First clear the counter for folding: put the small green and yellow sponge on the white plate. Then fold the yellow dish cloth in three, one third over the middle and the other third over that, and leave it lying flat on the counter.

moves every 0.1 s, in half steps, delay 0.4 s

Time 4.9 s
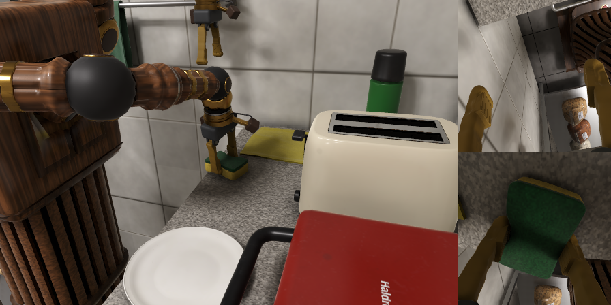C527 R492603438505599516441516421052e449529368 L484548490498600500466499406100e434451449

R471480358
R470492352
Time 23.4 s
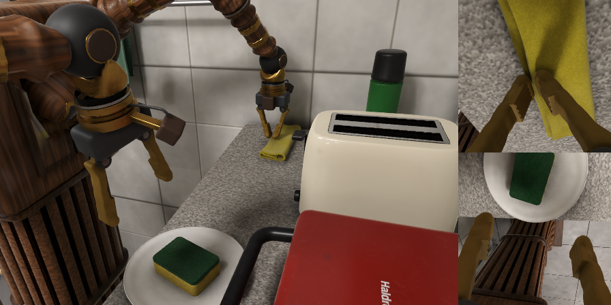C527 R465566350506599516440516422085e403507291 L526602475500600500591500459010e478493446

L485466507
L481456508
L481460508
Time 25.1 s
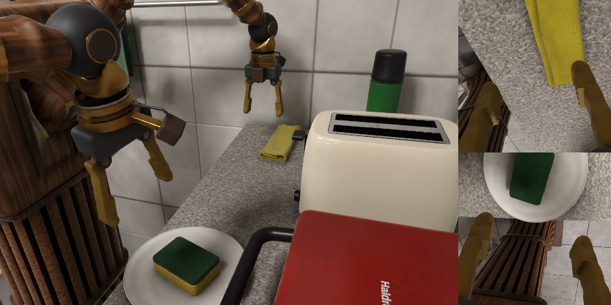C527 R465566350505599516440516422085e403507291 L518580468500600500591500459087e465478440

hold
hold
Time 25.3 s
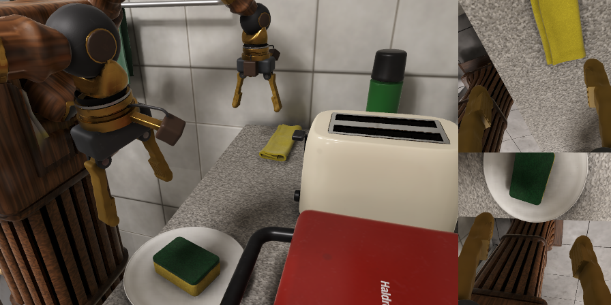C527 R464566350505599516440516422085e403507291 L513574461501600500591500459100e458471438

hold
hold
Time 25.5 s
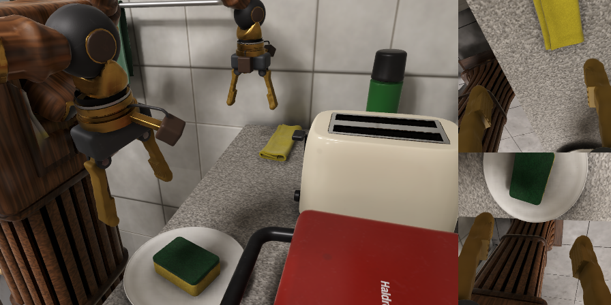C527 R464566350506599516440516422085e403507291 L511572458501600500591500459100e453466438

hold
hold
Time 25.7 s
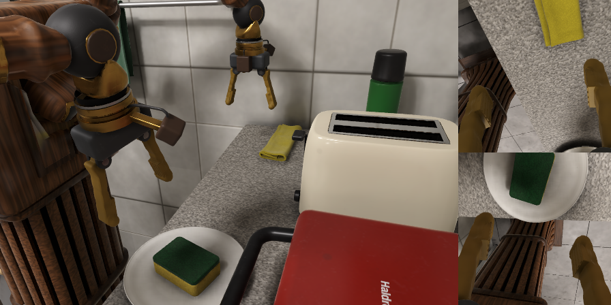C527 R465566350506599516440516422085e403507291 L510571456500600500591500459100e452466438

hold
hold
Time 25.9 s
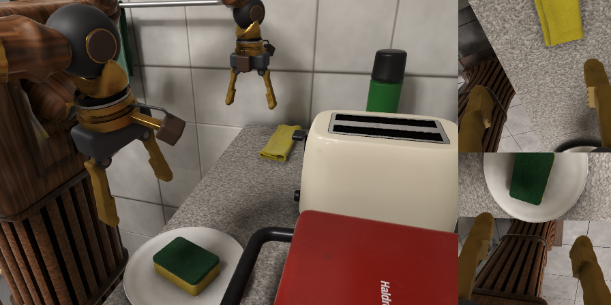C527 R465566350506599516440516422085e403507291 L510571456500600500591500459100e452465438

hold
hold
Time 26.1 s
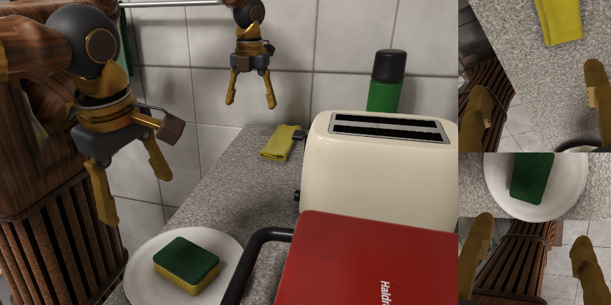C527 R465566350506599516440516422085e403507291 L510571456500600500591500459100e452465438

hold
hold
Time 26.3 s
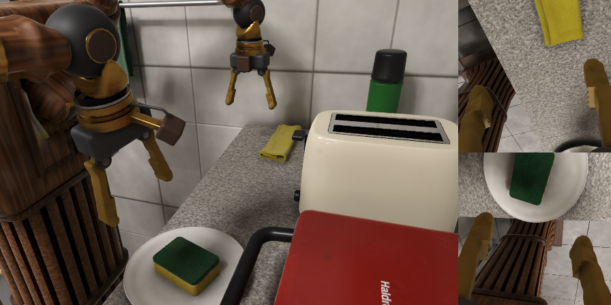C527 R465566350506599516440516422085e403507291 L510571456500600500591500459100e452465438

hold
